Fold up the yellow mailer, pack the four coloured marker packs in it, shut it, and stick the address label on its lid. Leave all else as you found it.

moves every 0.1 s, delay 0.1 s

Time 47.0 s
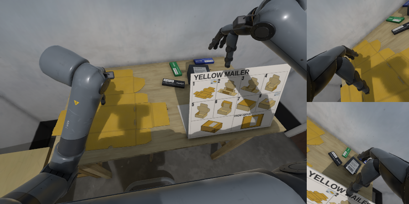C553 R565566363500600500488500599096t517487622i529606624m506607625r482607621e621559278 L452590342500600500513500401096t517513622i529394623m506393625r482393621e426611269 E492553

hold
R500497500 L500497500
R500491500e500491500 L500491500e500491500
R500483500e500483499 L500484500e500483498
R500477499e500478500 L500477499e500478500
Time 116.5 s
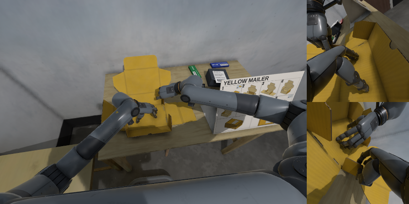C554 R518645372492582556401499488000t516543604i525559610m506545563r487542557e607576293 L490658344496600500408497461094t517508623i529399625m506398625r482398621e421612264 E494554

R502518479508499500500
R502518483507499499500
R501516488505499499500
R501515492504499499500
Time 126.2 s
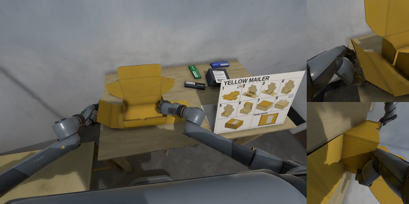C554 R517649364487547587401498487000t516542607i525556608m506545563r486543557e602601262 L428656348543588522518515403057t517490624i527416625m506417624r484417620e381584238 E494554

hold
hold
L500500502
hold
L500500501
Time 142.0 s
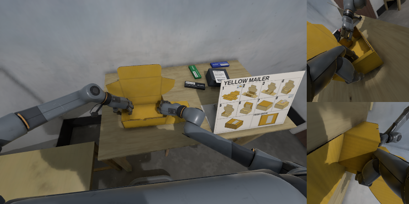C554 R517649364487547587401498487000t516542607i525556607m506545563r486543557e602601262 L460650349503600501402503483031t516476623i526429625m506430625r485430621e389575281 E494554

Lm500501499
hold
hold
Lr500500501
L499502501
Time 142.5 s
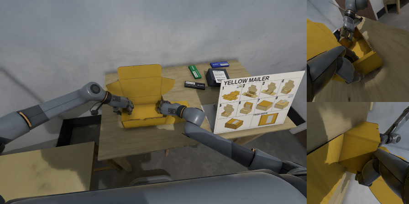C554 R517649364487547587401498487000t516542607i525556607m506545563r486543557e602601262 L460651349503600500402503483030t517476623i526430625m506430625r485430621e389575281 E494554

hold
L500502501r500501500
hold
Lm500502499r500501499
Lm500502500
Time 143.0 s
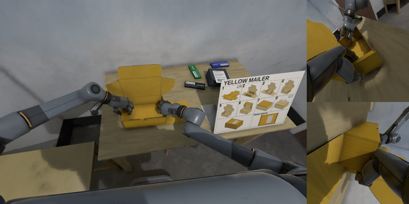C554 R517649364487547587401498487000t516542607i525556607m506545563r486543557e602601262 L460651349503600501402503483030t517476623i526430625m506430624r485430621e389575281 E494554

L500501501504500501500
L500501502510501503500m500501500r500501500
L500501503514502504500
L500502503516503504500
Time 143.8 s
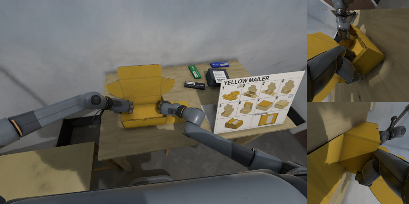C554 R517649364487547587401498487000t516542607i525556607m506545563r486543557e602601262 L460651351496593537401500488030t517476623i526430625m506431624r485430621e384573274 E494554

L500502504515501503500m500499500
L499503504515500502500
L499503505516500502500i500502500
L499504505516500502500
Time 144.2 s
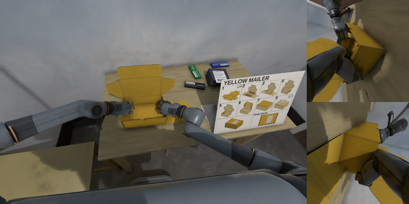C554 R517649364487547587401498487000t516542607i525556607m506545563r486543557e602601262 L460651353493583555401499489030t517476623i526429625m506430624r485430621e383573272 E494554

L499503504512500501500
Li500502500
hold
hold
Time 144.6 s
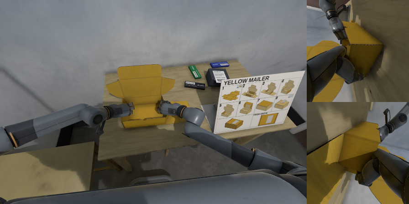C554 R517649364487547587401498487000t516542607i525556607m506545563r486543557e602601262 L460651354492574567401500489030t517476623i526430625m506430624r485430621e382574270 E494554

Lt500498500m500503500r500503500
Lt500496500m500505500r500505500
hold
Lt500496500m500505500r500505500
Lt500497500m500505500r500505500
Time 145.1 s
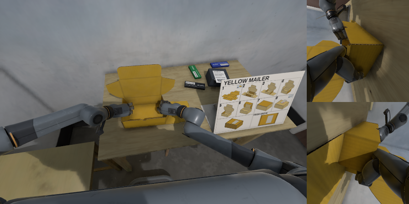C554 R517649364487547587401498487000t516542607i525556607m506545563r486543557e602601262 L460651354492574566401500489023t517472623i526431625m506435625r486435621e382574270 E494554

Lt500497500m500499500r500505500
Lt500501500i500501500m500501500
Lt501487496i499509498m500505498
Lt503473490i499517495m500510496
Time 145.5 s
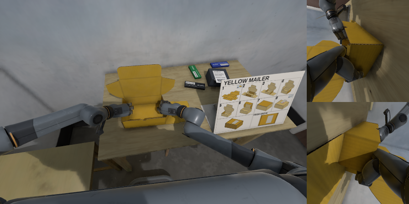C554 R517649364487547587401498487000t516542607i525556607m506545563r486543557e602601262 L460652354492574566401500489019t517470623i525433625m506436625r486440621e382574270 E494554

Lt505465484i498521492m500512495
L501500501t505470486i499513495
Lt505471486i499511496m500508497r500502500
L503499501m500509497r500503500
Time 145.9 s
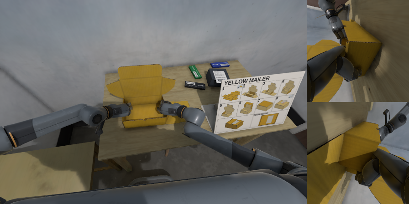C554 R517649364487547587401498486000t516541607i525556607m506545563r486543557e602601262 L459652355492574566401499489004t516462621i525442622m506442623r486440621e383574270 E494554

L502500501t505471486i499513495m500510497r500504500
L501500501m500510496r500506498
Lr501507497
hold
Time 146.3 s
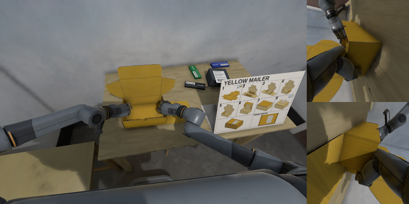C554 R517649364487547587401498487000t516541607i525556607m506545563r486543557e602601262 L458652354492574566401499489003t516462621i524442623m506442623r486442621e382573270 E494554

L501500501
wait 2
L500504501t505474487i499511496m500509496r500505498
L500508501t504478490i499508497m500508497
L500511501500500500500t504481492i500506498m500507497
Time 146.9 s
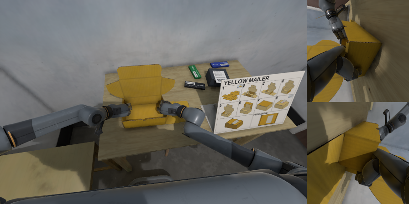C554 R517649364487547587401498487000t516541607i525556607m506545563r486543557e602601262 L458652355492574567401500489004t516462621i524442623m506442623r486442621e382573271 E494554

L500515501t504483494i500505499m500506498r500504498e504510498
L500517501t503484494i500506498m500504498r500503499e505514496
L500517501t504485495i500505498m500504499e505514496
L499517500t504485495r500502499
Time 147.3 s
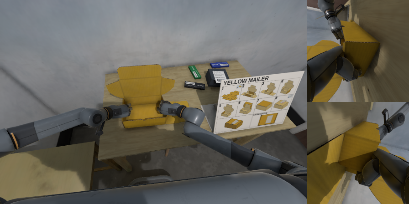C554 R517650365487547587401498487000t516542607i525556607m506545563r486543557e602602263 L458654355493574567401500489004t514463622i524443623m506443623r486442621e383576270 E494554

L499518500t504486495
Li500503499m500503499
L499517500t505486495r500501500
hold
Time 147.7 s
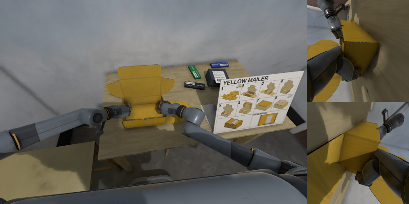C553 R517650365487547587401498487000t516542607i525556607m506545563r486543557e601602263 L458655356493575566401501488005t514464622i524443622m506443623r486442620e383577271 E494554

hold
Lt505487496
hold
L500517500
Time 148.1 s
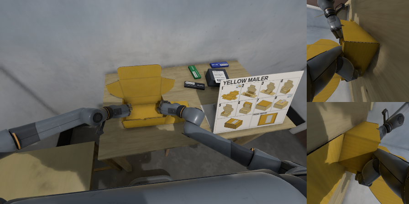C553 R517650365487547587401498487000t516542607i525556607m506545563r486543557e601602263 L458655356492575565401500488005t514464622i524443622m506442624r486442621e383576271 E494554

hold
hold
L499518499t504488496
L499519498t504489497i500502500m500502499
Lt504490497
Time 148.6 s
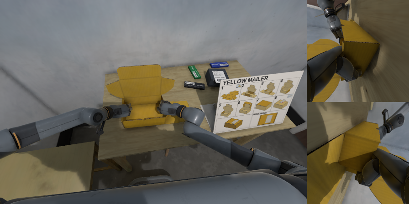C553 R517650365487547587401498487000t516542607i525556607m506545563r486543557e601602263 L458655356492576565401501488005t514464622i524443622m506442623r486442621e383576271 E494554

L499520497i500501499
Lt504491497i500501499
Lt504491498
Li500502500
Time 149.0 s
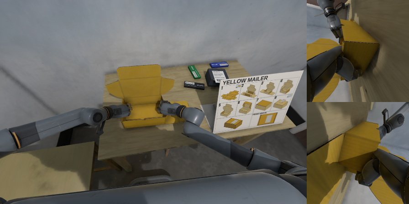C553 R517650365488547587401498487000t516542607i525556608m506545563r486543557e600602263 L457655356492576565401499488006t515464622i525442623m506442623r486442621e382575272 E494554

R498503504499500500500 L498503504499500500500
L498504504499499498500
Li500504499m500505499
Ri499484490 Lt502491497
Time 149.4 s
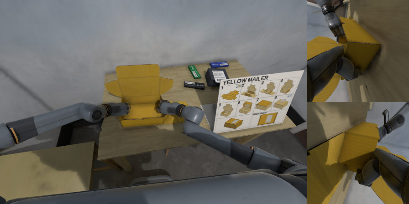C554 R516649365488549586401497488000t516542606i525556607m506545563r486543557e602601263 L456655356490578562401497487006t516463622i525441623m506441624r486441621e383574272 E494554

hold
Lt502489497
R501503499502500499500 L503503497
hold
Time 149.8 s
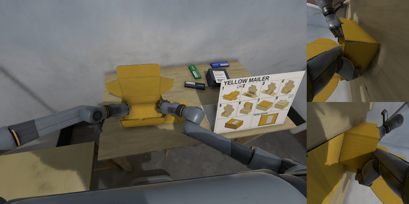C554 R517650365487549586401497487000t516542606i525556607m506545563r486543557e602601263 L457655356491577564401499488006t516464623i525442623m506442624r486441621e383575271 E494554

hold
L500500500500500500500
hold
Lm500505498
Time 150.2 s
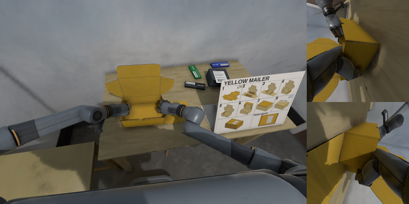C554 R517650365488549587401497487000t516542606i525556607m506545563r486543557e602601263 L457655356491577563401498488006t516463623i525442623m506442625r486441621e383574271 E494554

L501501500t501489496i500503499
L500500500500500500500
L500500500
hold
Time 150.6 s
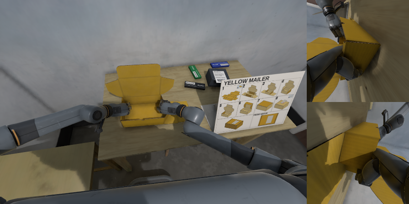C554 R517650365488548587401497487000t516542606i525556607m506545563r486543557e602601263 L457655356491577563401498488005t516463623i525442623m506442625r486441621e383574271 E494554

hold
hold
R500503499504501499500 Lt501494498i500502500m500503499r500501500
R499504500507503499500 Lt500501500i500501500m500501500r500501500
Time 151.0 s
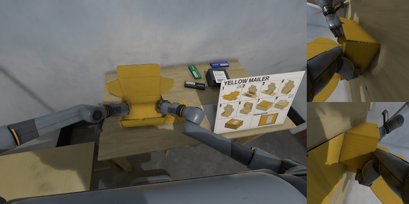C554 R517650365488548587401498487000t516542606i525556607m506545563r486543557e602601263 L457655356491577563401498488005t516463623i525442623m506442625r486441621e383574271 E494554

R499505500508504499500 L503499498503502499500i500499500m500499500r500499500
R499507499508504498500 L504498496505504499500t500501500i500498500m500498500r500498500
L503498497505504499500t500501500i500497500m500497500r500497500
L502497499504503499500t500500499i500497500m500497500r500496500
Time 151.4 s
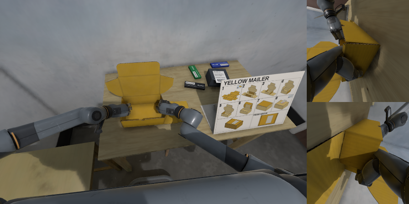C554 R516649365492543590400499492000t516541607i525556607m506545563r486543557e596607257 L458654355494574567400500492013t516468624i525439624m506439625r486439621e383577268 E494554

L502498500t501504500i501494500m500494500r499494500
Lt501504499i501493500
Lt501504500i501494500
Li500495500
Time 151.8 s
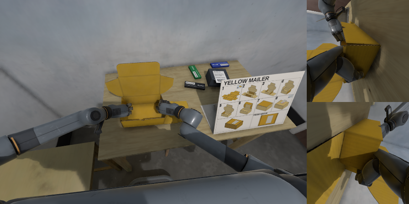C554 R516649365493544590400499492000t516542607i525556607m506545563r486543557e596607258 L458653355495573568400500493025t517473623i526430624m506434625r486433621e383579266 E494554

Lt500500501
hold
Lt500499500i500502500
Li500503501
L500500501t500494500i500503501r501506500
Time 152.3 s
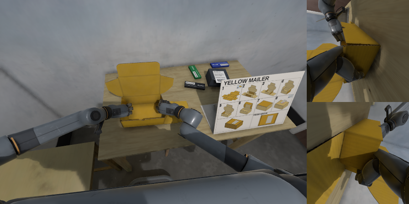C554 R516649365493544590400499492000t516542607i525556607m506545563r486543557e596607258 L458653355495573568400500493026t517473624i526428624m506433625r486433621e383579266 E494554

L499498501498499501500t500495500i500498500
L498497502498498501500t500498500r501506500
L498498502t501488496i499511497m500505498r500501499
L498500501t503475490i498519495m500510496r500501499
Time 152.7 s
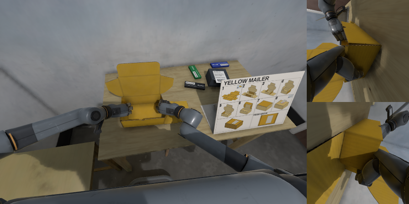C554 R516649365493544590400499492000t516542607i525556607m506545563r486543557e596607257 L458652355494574567400499491023t517470624i526428625m506433625r486439622e382574269 E494554

L497500501t504466483i498523493m500513495r500502499
L499500500i499515495m500508497r500505498
L501500500t505473487i499512496m500507498
Li499513496m500508498
